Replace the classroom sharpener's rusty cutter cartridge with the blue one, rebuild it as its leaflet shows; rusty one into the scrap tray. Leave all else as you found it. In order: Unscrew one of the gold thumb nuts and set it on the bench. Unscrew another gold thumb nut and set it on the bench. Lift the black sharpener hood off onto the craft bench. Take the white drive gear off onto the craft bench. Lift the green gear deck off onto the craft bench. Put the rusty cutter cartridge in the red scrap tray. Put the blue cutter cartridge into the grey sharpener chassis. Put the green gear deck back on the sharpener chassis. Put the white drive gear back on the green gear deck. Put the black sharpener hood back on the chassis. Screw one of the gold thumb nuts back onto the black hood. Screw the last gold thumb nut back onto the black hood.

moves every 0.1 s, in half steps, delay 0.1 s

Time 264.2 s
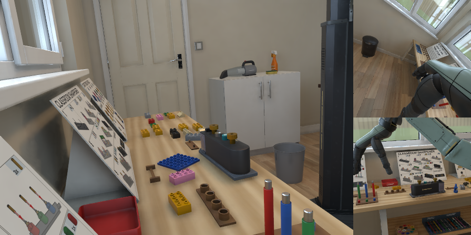C512 R651506378499600498481498402115t519487648i527625649m505626650r484626645e673498475

R497500500 B500500509
R497500500
B502500496
B505500489
B508500481
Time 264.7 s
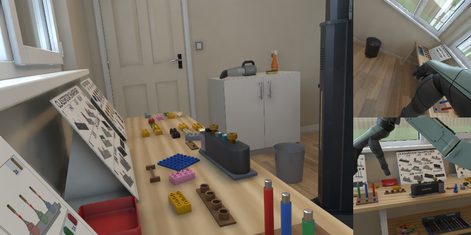C512 R654505377499600498484497401115t519487648i527625649m505626650r484626645e674498475

B512500474
B515499468
B518499462
R497500500 B520499457
B522499451
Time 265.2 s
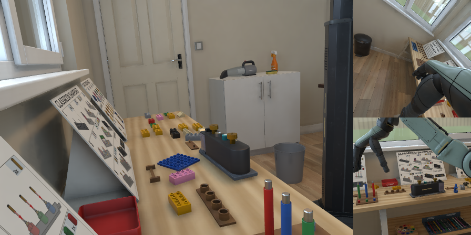C512 R637506375498600498473497404115t519487648i527625649m505626650r484626645e667498469

B525499446
B527498442
B528498438
B529498438
R499500501 B530498437
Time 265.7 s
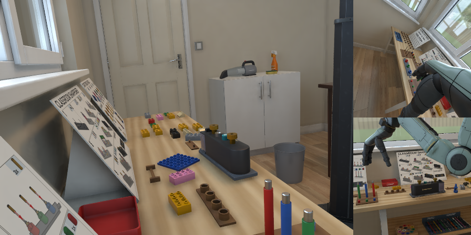C512 R602506376498600498453498412115t519487648i527625649m505626650r484626645e652498461

B531498434
B531498434
B530498434
B529498436
B528498439
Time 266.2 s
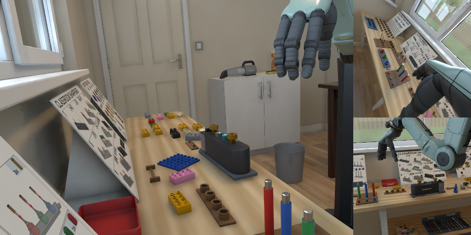C512 R562506385498600499433498426115t519487648i527625649m505626650r484626645e633498456

B526498442
B524498447
B523499452
B521499457
B517499461
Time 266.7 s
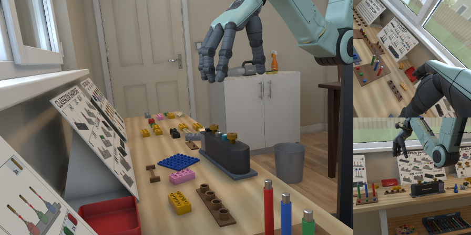C512 R531506402498600499418498442115t519487648i527625649m505626650r484626645e615498455

R501500499 B514499467
B511499474
R503498500 B508499482
B505499489
R503500497
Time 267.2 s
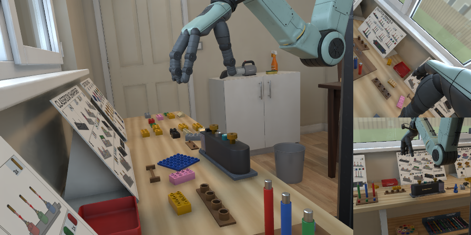C512 R517506413498600499412498452115t519487648i527625649m505626650r484626645e606498457

hold
hold
hold
hold
hold
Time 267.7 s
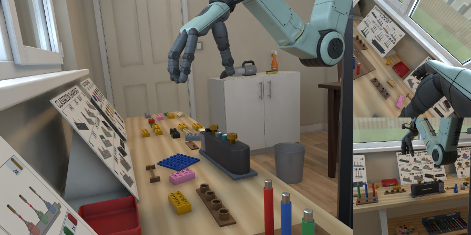C512 R517506413497600500412498453115t519487648i527625649m505626650r484626645e606498457

hold
R493502515500506503500 B500500500
R485506534499512504500
R476510553497518508500
R470514567497524511500
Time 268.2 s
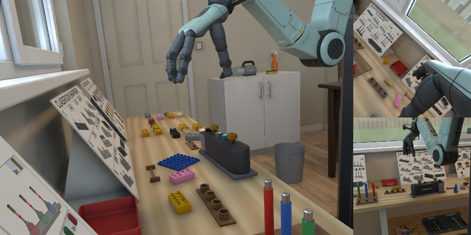C512 R515506417496600499410496457115t519487648i527625649m505626650r484626645e607499458

R469514572497526511500
R469514572497526511500
R468516573497526514500
R468516573497526514500
R468516573497528511500
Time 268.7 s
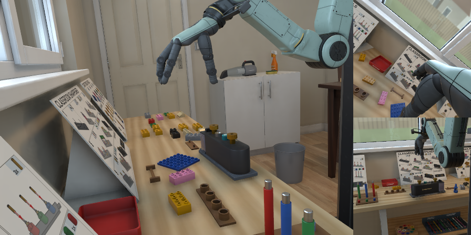C512 R506510436485599498403485479115t519487648i527625649m505626650r484626645e614501463

R466516571497528511500
R466514571498526513500
R468514570498526513500
R468514570498528513500
R468516570498526513500
